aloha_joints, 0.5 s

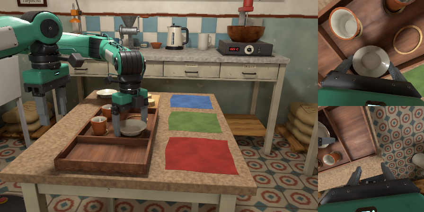R joints 88 17 -79 90 -92 100 -118, 593 -8 140, 0 0 -100, 18 -98 0, 60. L joints 82 34 -85 80 83 -90 25, 689 209 36, 0 0 -100, 34 94 0, 103. Torso joints 534. Base. Camera 1058 -435 373, -37 87 -34, 92 39 1
[1.438, 0.595, -1.477, 1.391, 1.456, -1.568, 0.441, 0.94, 1.537, 0.302, -1.377, 1.572, -1.609, 1.749, -2.056, 0.55, 0.534, 0.000, 0.000, 0.000]

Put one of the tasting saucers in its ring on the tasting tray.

[1.423, 0.592, -1.481, 1.387, 1.446, -1.553, 0.440, 0.89, 1.537, 0.302, -1.377, 1.572, -1.609, 1.749, -2.055, 0.55, 0.534, 0.000, 0.000, 0.000]
